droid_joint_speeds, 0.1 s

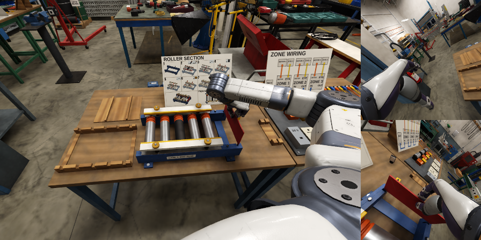R joints 60 67 -70 102 49 -115 134, 460 -489 154, -3 -7 -100, -26 -96 8, 0, tips 16 39 124, 23 53 125, 7 51 126, -10 43 56, -22 41 51. L joints 114 97 -74 129 80 -71 34, 441 395 484, 42 0 -91, -91 0 -42, 96, tips 15 12 123, 21 -106 124, 4 -106 125, -13 -107 122, -28 -104 102. Torso joints 795. Base. Camera 122 -37 657, 61 -31 -72, -45 -89 0

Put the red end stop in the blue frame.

[0.00, -0.02, 0.00, -0.01, -0.01, 0.00, 0.00, 1.00, 0.000, 0.000, 0.000, 0.000, 0.000, 0.000, 0.000, 0.000, 0.000, 0.000, 0.000, 0.000, 0.000, 0.000, 0.000, 0.00, 0.00, 0.00, 0.00, 0.00, 0.00, 0.00, 0.00, 0.000, 0.000, 0.000, 0.000, 0.000, 0.000, 0.000, 0.000, 0.000, 0.000, 0.000, 0.000, 0.000, 0.000, 0.000, 0.000, 0.000, 0.000, 0.00]
